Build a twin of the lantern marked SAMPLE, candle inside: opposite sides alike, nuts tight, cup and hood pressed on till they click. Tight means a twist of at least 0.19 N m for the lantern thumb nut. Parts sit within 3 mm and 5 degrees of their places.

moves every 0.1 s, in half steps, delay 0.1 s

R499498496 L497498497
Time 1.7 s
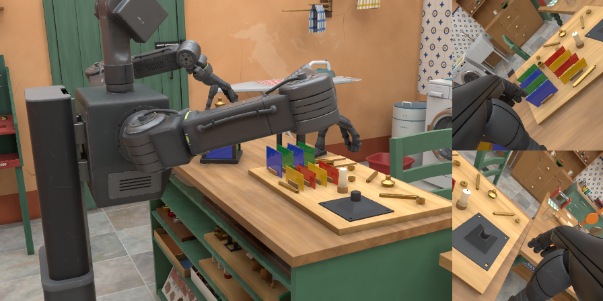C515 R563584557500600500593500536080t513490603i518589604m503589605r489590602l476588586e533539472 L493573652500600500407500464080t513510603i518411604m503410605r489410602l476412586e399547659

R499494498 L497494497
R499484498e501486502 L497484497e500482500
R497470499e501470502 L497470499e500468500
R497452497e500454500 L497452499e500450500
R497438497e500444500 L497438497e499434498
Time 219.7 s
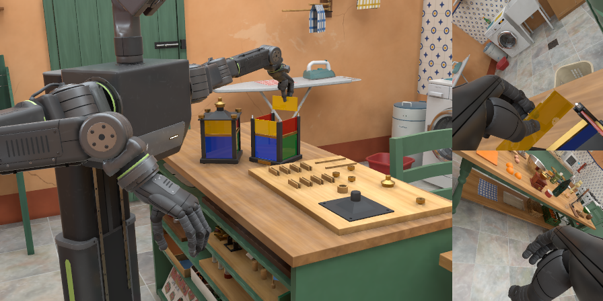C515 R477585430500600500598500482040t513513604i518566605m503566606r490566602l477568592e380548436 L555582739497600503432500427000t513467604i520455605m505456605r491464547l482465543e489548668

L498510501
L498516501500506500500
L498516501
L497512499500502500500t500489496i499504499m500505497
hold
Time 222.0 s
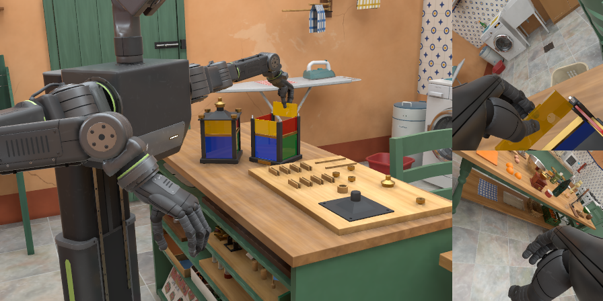C515 R477585430500600500598500482040t513513604i518566605m503566606r490566602l477568592e380548436 L555589739499600502429500430000t513467604i520454605m506455605r491464547l482465543e489550668

L497554499
L497548499
L499538498
L499522498
hold
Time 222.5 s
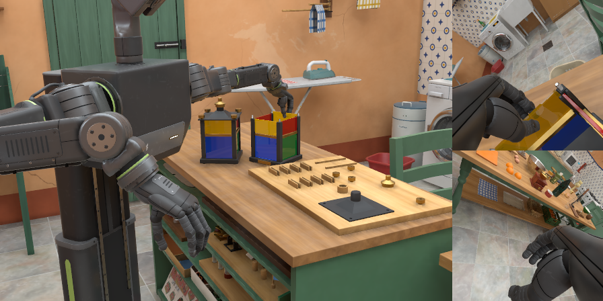C515 R477585430500600500598500482040t513513604i518566605m503566606r490566602l477568592e380548436 L554600739499600502429500430000t513467604i520454605m506455605r491464547l482465543e488555667

hold
hold
hold
Lt500495498i500502499m499503499
L498496501t501500500i500501500m500501500
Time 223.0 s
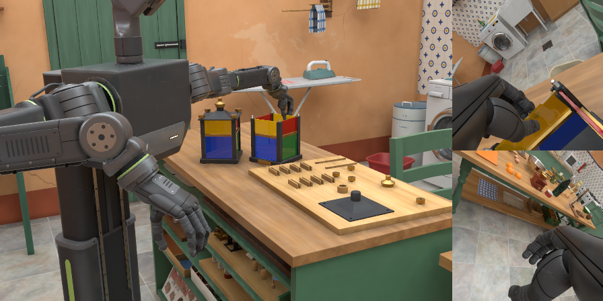C515 R477585430500600500598500482040t513513604i518566605m503566606r490566602l477568592e380548436 L554600739499600502429500430000t513467604i520454605m506455605r491464547l482465543e488555667

L497494499t500501500i500499500m500499500
L497490499t500501500i500498500m500498500
L500468494t500502500i500497500m500497500
L508444485t500502500i500497500m500497500
L528432451t500508500i500491500m500491500r500501503l500501503
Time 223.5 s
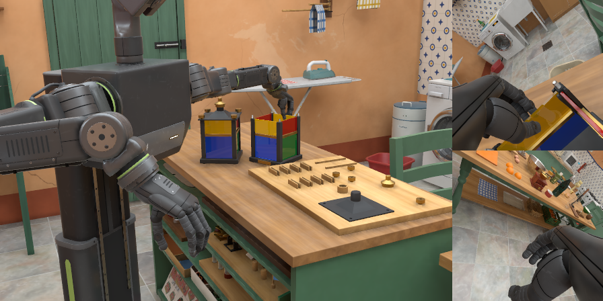C515 R477585430500600500598500482040t513513604i518566605m503566606r490566602l477568592e380548436 L554599739499600502429500430004t513470604i520452606m505453605r491464547l482465543e488555667

L548438415500504500500t500508500i500491500m500490500e475488508
L568456384500510500500r500502506l501502505e478498505
L575474369500518500500t500501500i500499500m500499500r500500503l500500503e488504502
L575488360498522501500t500504500i500496500m500496500r500500503l500500502
L571498355497524499500t500510500i500491500m500491500r500500502l500500501
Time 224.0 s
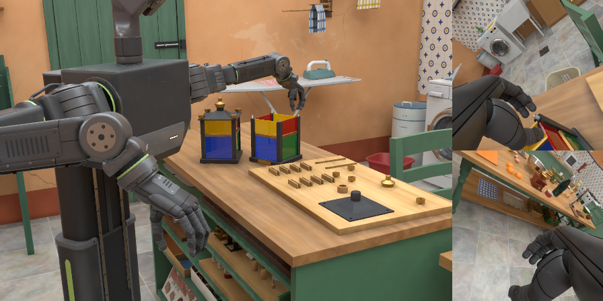C515 R477585430500600500598500482040t513513604i518566605m503566606r490566602l477568592e380548436 L564588723499600503426501433022t513478604i520443606m505443605r491466552l482467547e484552669

L568504352497526499500t500512500i500489500m500488500l500500501
L563510350497528499500r500500502
L558514347497528499500r500500501l501500501
L552518347498528501500e522502495
L543520347496528501500i500499500r500501501e523504495
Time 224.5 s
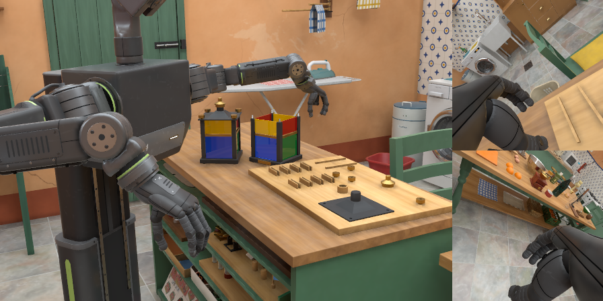C515 R477585430500600500598500482040t513513604i518566605m503566606r490566602l477568592e380548436 L578589694499600503415501447045t513489604i520432606m505432605r491466555l482466549e485552668

L537522347496528501500l500500501
L533524347496530499500
L530526345497530499500l500501501
L525530343497530499500
L521532342498530501500
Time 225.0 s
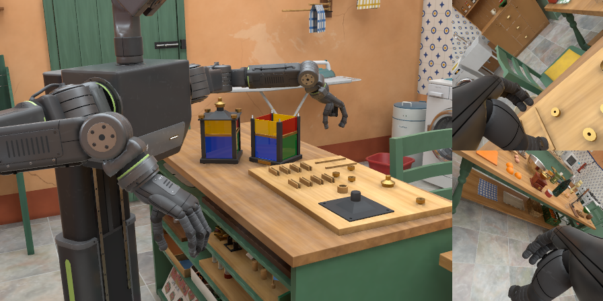C515 R477585430500600500598500482040t513513604i518566605m503566606r490566602l477568592e380548436 L587594663500600502407500464046t513490604i520431606m505431605r491467556l482467550e491552667

L513536345498530501500
L507538344498530501500e551496482
L501540346497530499500
L497540348497530499500
L493540347497530499500
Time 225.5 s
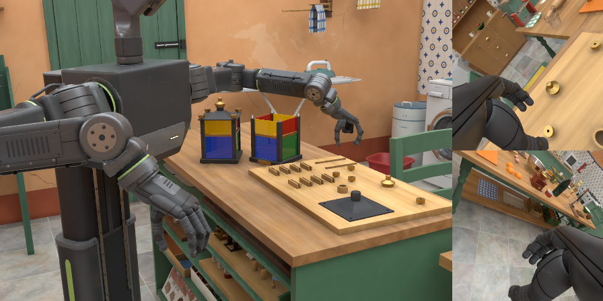C515 R477585430500600500598500482040t513513604i518566605m503566606r490566602l477568592e380548436 L590602629500600502401500486046t513490604i520431606m505431605r491467556l482468550e503549663

L488542344496530501500
L483546344496530501500
L479550349498528501500
L477548369498524501500
L476540394498516501500
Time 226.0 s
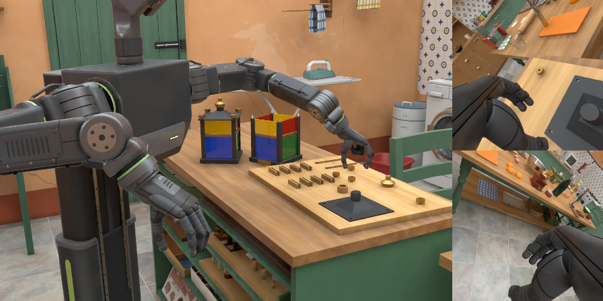C515 R477585430500600500598500482040t513513604i518566605m503566606r490566602l477568592e379548436 L589610601500600501400500504046t513490604i520431606m505431605r491467556l482468550e516547656

L482526432
hold
hold
hold
hold
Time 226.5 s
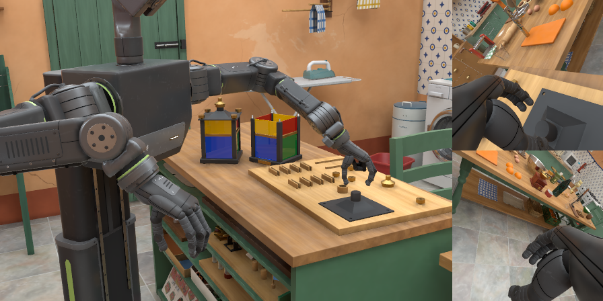C515 R477585430500600500598500482040t513513604i518566605m503566606r490566602l477568592e379548436 L586616587500600500401500511046t513490604i520431606m505431605r491467556l482468550e523547650

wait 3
L499498503
hold
hold
L501500502
hold
hold
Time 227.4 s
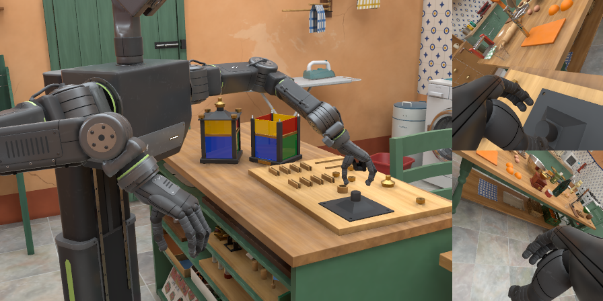C515 R477585430500600500598500482040t513513604i518566605m503566606r490566602l477568592e379548436 L586616587500600500401500511046t513490604i520431606m505431605r491467556l482468550e524547650

hold
L497520505
L496540508t500498500i500502500m500503500
L496556508t500495500m500502500r500500499l500500499
L497556505t500498500m500502500
L499540503t500495500i500503500m500503500e515504487
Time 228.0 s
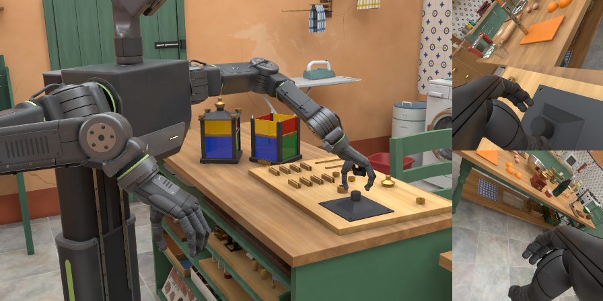C515 R477585430500600500598500482040t513513604i518566605m503566606r490566602l477568592e379548436 L586621588500600500401500511043t513488604i520433606m505433605r491467556l482468550e524548649

L499522503t499501500i500501500m500501500e508498493
Ll501500501
Lt500498500i500503500m500503500r500500501
Lt500495500i500506500m500505500
Lm500505500
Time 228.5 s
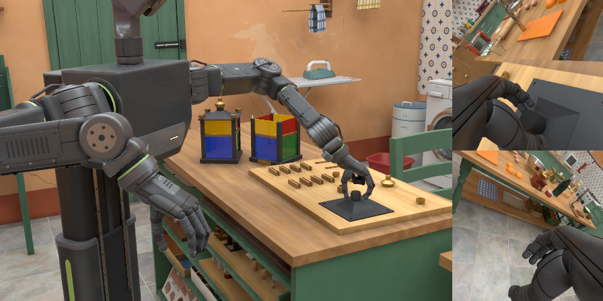C515 R477585430500600500598500482040t513513604i518566605m503566606r490566602l477568592e379548436 L586626588500600500401500511037t513486605i520436606m505436605r492467556l482468550e526548648

L498498501t500495500i500506500m500505500
Lt500496500i500506500m500505500
Lt500496500i500506500m500505500
Lt500496500i500506500m500506500
Lt500500499i500506500m500506500
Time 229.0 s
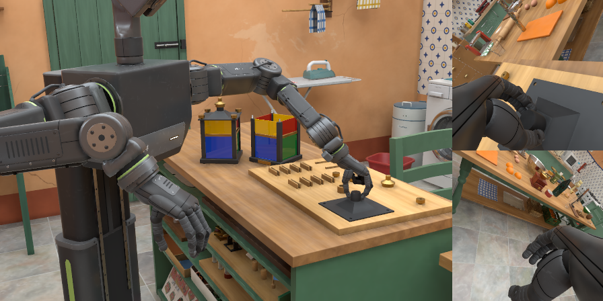C515 R477585430500600500598500482040t513513604i518566605m503566606r490566602l477568592e379548436 L586626588500600500401500511023t513480605i520445606m505444606r492467556l482468550e526548648

Lt500496499i499503499m500502499
Lt501490498i499505498m500504498r500499498l500500498
L496498501500502500500t501484496i498506497m499506497r500500497
Lt501484496i499507498
L498498501t501484496i499509498m500508497r500500498l501500498
Lr500500498
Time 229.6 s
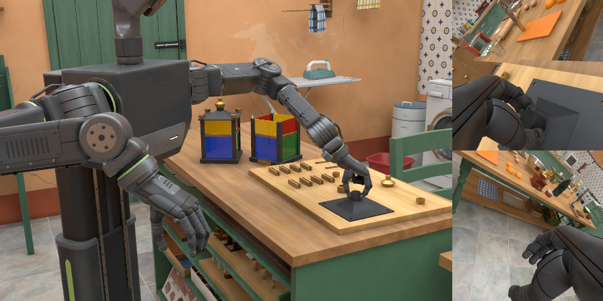C515 R477585430500600500598500482040t513513604i518566605m503566606r490566602l477568592e379548436 L586626588500600500401500512020t513478604i520446605m505445606r492467554l482468549e526548648

Li498509497r500500498l501500498
Lr500500498l500500498
hold
Lr500500498l500500498
hold
L499496503
L499492503r500499498l500499499
L499476503
L497454503
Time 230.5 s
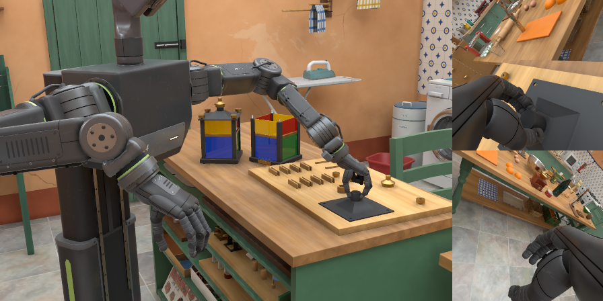C515 R477585430500600500598500482040t513513604i518566605m503566606r490566602l477568592e379548436 L586626588500600500401500512019t513478604i520447606m506445606r492467549l482467544e526548648

L496448501
L496458501
hold
L498488501
hold
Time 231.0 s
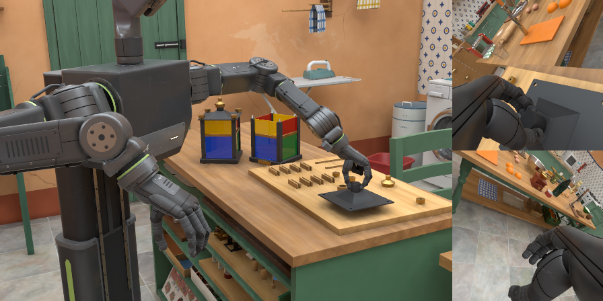C515 R477585430500600500598500482040t513513604i518566605m503566606r490566602l477568592e379548436 L586619588500600500401500512019t513478605i520447605m506445606r492466548l482466544e523547650

hold
L507482529
L517468560500498500500
L526452595500494500500
L528440619499492498500
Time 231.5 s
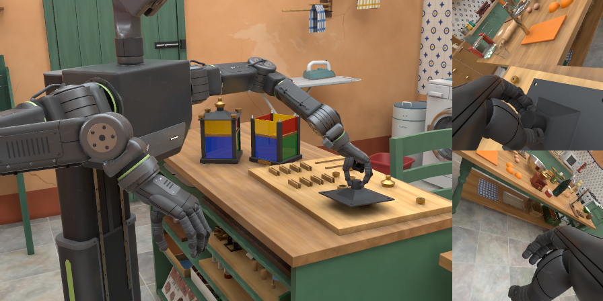C515 R477585430500600500598500482040t513513604i518566605m503566606r490566602l477568592e379548436 L587617592500600500401500512019t513478605i520447605m506446606r492466548l482466544e521547652

L525436637500488500500
L519434645502486499500
L510436648502486499500
L500438651502486499500e429516533
L492440652500486500500
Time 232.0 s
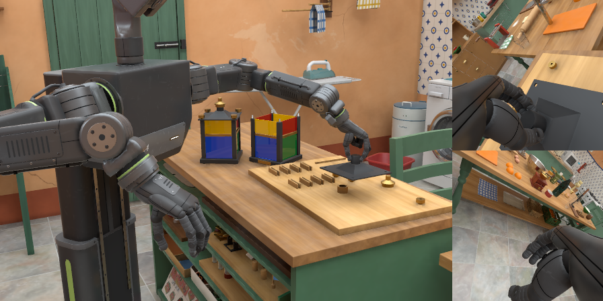C515 R477585430500600500598500482040t513513604i518566605m503566606r490566602l477568592e379548436 L592604621500600500400500503019t513478605i520447605m506446606r492466548l482466544e504549663

L484442652500486500500
L477446650500486500500
L471446650502484499500
L466446650502484499500
L460448649502484499500e451512511
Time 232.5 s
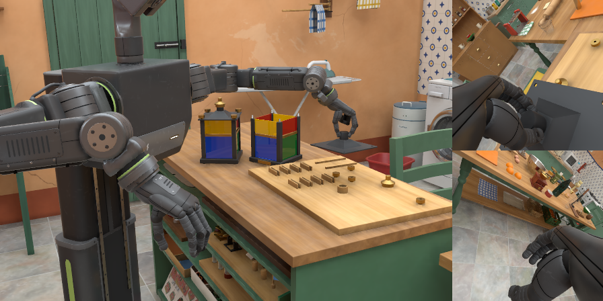C515 R477585430500600500598500482040t513513604i518566605m503566606r490566602l477568592e379548436 L590595649500600500400500494019t513478605i520447605m506445606r492466548l482466544e494551666

L453450647502486499500e452514509
L445452648502486499500i499507498r500499499l500499499e456510508
L438454646502486499500e462510506
L430454642502486499500
L421454639502486499500
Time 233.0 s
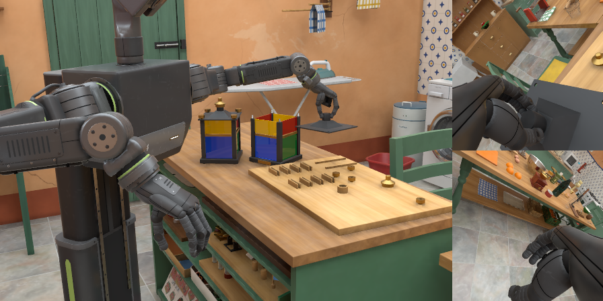C515 R477585430500600500598500482040t513513604i518566605m503566606r490566602l477568592e380548436 L581586679500600500401500484019t513478605i520447605m506445606r492465547l482466543e484553668

L413456635501486502500r499499500l500499500
L406460631501486502500e464478505
L402464626503486501500e466478505
L399468623503486501500e465470503
L397472617502486499500e472468505
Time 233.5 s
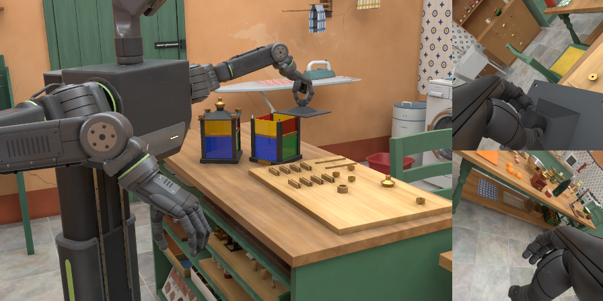C515 R477585430500600500598500482040t513513604i518566605m503566606r490566602l477568592e380548436 L562578710500600500403500474019t513478605i520447605m506445606r491464547l482465543e476551669

L403482603e475472502
L414496586502492499500
L440516555
L467532527
L487530506
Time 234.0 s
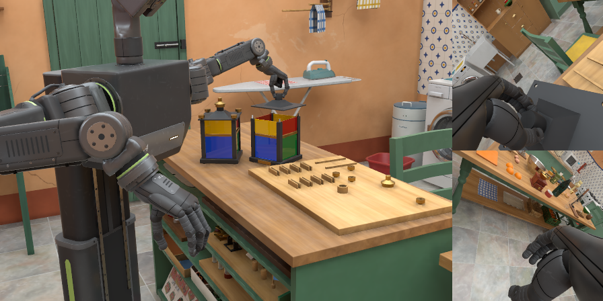C515 R477585430500600500598500482040t513513604i518566605m503566606r490566602l477568592e380548436 L545577727500600500405500469019t513478605i520447605m506445606r491464547l482464543e473548670

L496516499
hold
hold
hold
Lm499509496
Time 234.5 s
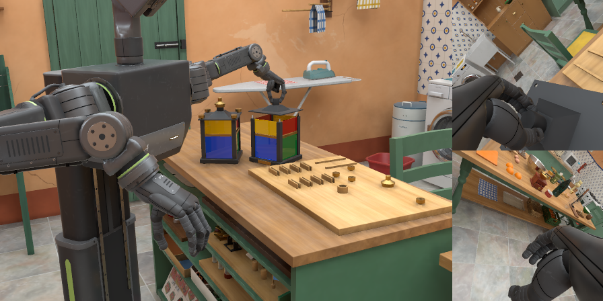C515 R477585430500600500598500482040t513513604i518566605m503566606r490566602l477568592e380548436 L544581728500600501405500468019t513478605i520447605m506445606r491464547l482464543e471550670

hold
L499494496
L498494494
hold
hold
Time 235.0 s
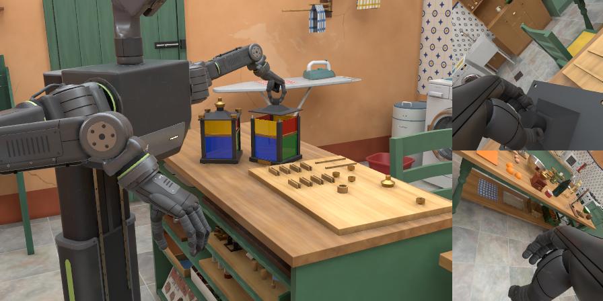C515 R477585430500600500598500482040t513513604i518566605m503566606r490566602l477568592e380548436 L544581728500600501405500468019t513478605i520447605m505446605r491464547l482464543e471550670

hold
L495500497502502499500
L494506496504504499500
L494510496
L495510497503502497500
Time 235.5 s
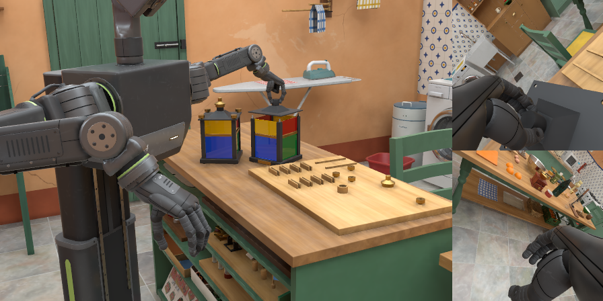C515 R477585430500600500598500482040t513513604i518566605m503566606r490566602l477568592e380548436 L544582728500600502405501470019t513478605i520447605m505446605r491464547l482464543e470551670

L495508497
L497508497
L497506497
L499506496
hold
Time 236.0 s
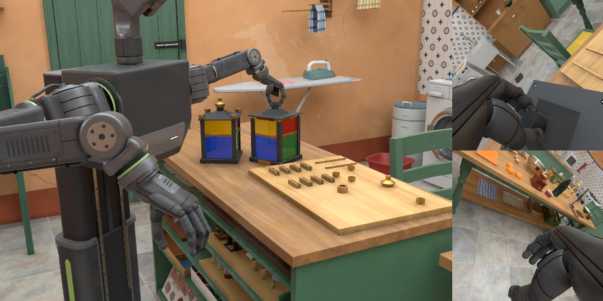C515 R477585430500600500598500482040t513513604i518566605m503566606r490566602l477568592e380548436 L543585728501600503405502470019t513478605i520447605m505446605r491464547l482464543e469553669

hold
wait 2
L497498497
L497502497
L497506497
L499510496t501488497i499505498m500506497
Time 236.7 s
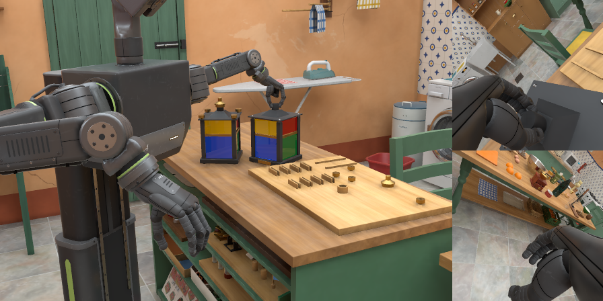C515 R477585430500600500598500482040t513513604i518566605m503566606r490566602l477568592e380548436 L543586728501600503405502470019t513478605i520447605m505446605r491464547l482464543e469553669

Lt500496499i500502499m500502499
Lt500501500i500499500m500499500
Lt500501500i500499500m500499500
Lt500502500i500498500m500499500
Lt500503500i500498500m500498500
Lt500506500i500493500m500494500r500500501l500501501
